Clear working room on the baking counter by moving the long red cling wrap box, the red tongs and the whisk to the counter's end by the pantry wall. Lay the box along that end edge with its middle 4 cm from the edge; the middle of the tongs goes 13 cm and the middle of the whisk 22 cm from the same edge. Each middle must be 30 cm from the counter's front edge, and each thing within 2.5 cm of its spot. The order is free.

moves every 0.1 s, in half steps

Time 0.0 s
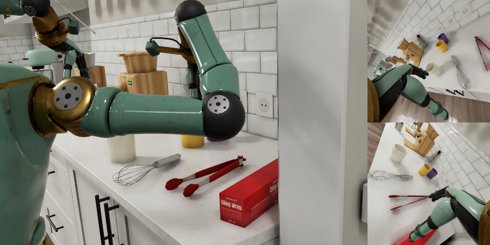C513 R505535446500600500520500598081t513490603i518589604m503590605e509528384 L434522467500600500480500402081t513510603i518411604m503411605e372478450

R497500498 L497500498
R504500498502506501500
R516500499503516500500
R527500500504526501500
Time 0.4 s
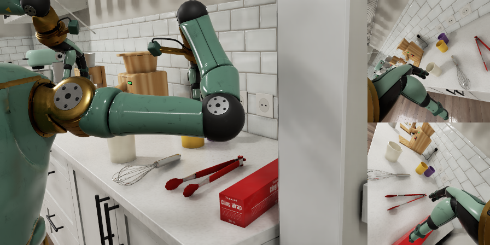C513 R507535446500600502528499596081t513490603i518589604m503590605e509529384 L434522467500600500480500402081t513510603i518411604m503411605e372478450

R534502500506534502500
R537506499509542501500
R540512499510550503500
R537516499510552503500
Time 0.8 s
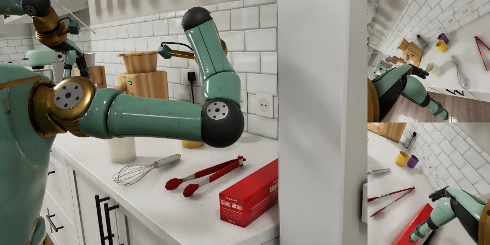C513 R517537447498600508559494581081t513490603i518589604m503590605e509531383 L435522467500600500479500402081t513510603i518411604m503411605e372478450

R533520499510554503500
R528524498510554503500
R523528499510552503500
R521530498510552503500
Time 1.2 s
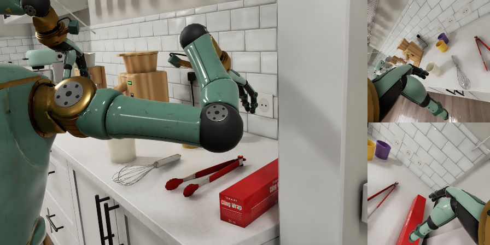C513 R523543447501599516586491550081t513490603i518589604m503590605e508532381 L434522467500600500479500402081t513510603i518411604m503411605e372478450

R521530498510554503500
R518532498510554503500
R516532499510554503500
R516532499510554503500
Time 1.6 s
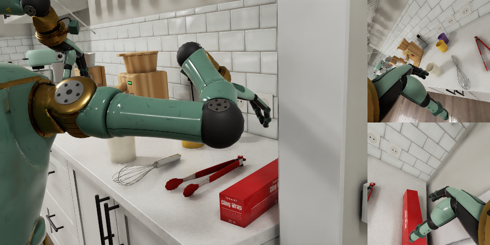C513 R528550447506597522599491511081t513490603i518589604m503590605e509531382 L434522467500600500480500402081t513510603i518411604m503411605e372478450

R516534499510554503500
R517534500510552503500
R518534498510552503500
R518534498510552503500
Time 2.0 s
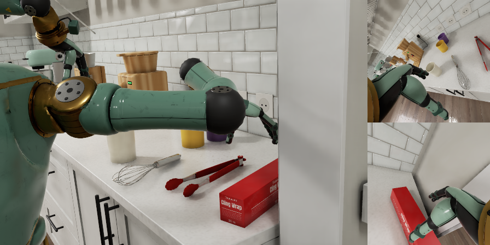C513 R533558447514596526595494470081t513490603i518589604m503590605e510527387 L434522467500600500480500402081t513510603i518411604m503411605e372478450

R517532500509548501500
R517530500509542501500
R516528499509536501500
R513526499506530502500
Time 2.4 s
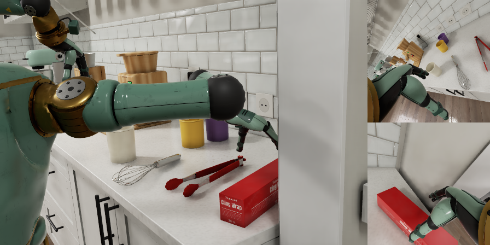C513 R537565448521594526582498443081t513490603i518589604m503590605e511523394 L434522467500600500479500402081t513510603i518411604m503411605e372478450

R510524500506526502500
R506514499504518501500
R501506498
hold
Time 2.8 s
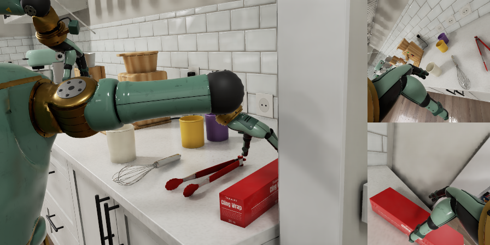C513 R539568448523594526575500434081t513490603i518589604m503590605e511522397 L434522467500600500480500402081t513510603i518411604m503411605e372478450

hold
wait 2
R495498497
hold
R495498497
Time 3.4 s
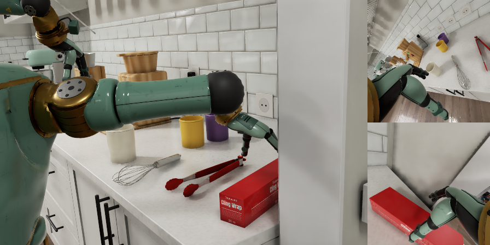C513 R539568448523594526575500434081t513490603i518589604m503590605e511522397 L434522467500600500480500402081t513510603i518411604m503411605e372478450

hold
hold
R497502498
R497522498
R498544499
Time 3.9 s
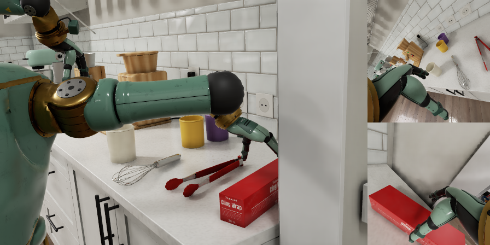C513 R539571448523594526575500434081t513490603i518589604m503590605e511522397 L434522467500600500479500402081t513510603i518411604m503411605e372478450

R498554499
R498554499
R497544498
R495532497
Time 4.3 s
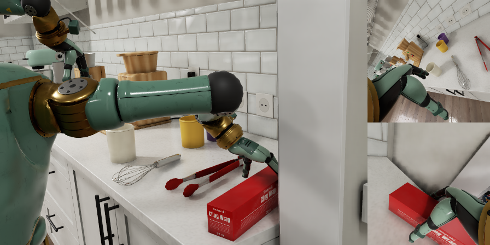C513 R539582448523594526575500434081t513490603i518589604m503590605e511523400 L435522467500600500479500402081t513510603i518411604m503411605e372478450

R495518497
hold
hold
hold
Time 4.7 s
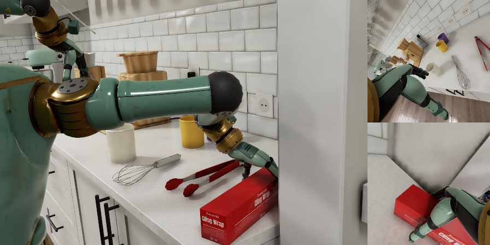C513 R539584448523594526575500434081t513490603i518589604m503590605e511523401 L434522467500600500480500402081t513510603i518411604m503411605e372478450

R497476498
R495454494
R478452472500498500500
R461462451500496500500
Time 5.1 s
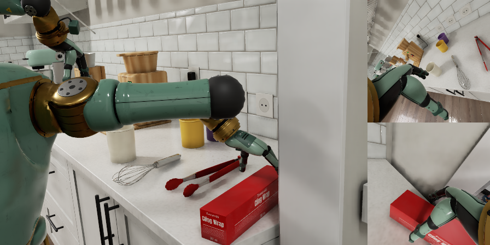C513 R536576444522594526576500435081t513490603i518589604m503590605e511524396 L435522467500600500479500402081t513510603i518411604m503411605e372478450

R455482439500494500500
R454504440
R465528456
R478542475
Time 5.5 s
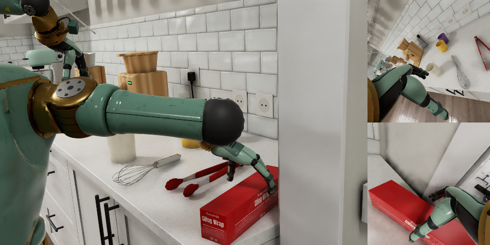C513 R528578433522594527578500437081t513490603i518589604m503590605e509530383 L434522467500600500479500402081t513510603i518411604m503411605e372478450

R491542489
R496532495
R497518498
R497504498500498500500
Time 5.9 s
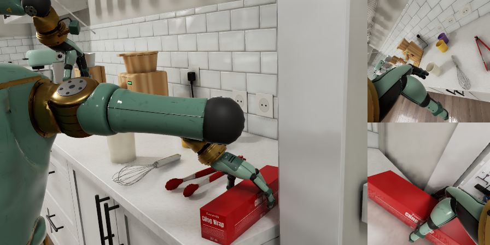C513 R528584433522594526578500437081t513490603i518589604m503590605e509530384 L435522467500600500480500402081t513510603i518411604m503411605e372478450

hold
hold
R497500498t500504501i500496501m500496500
Rt500512501i500488501m500488500
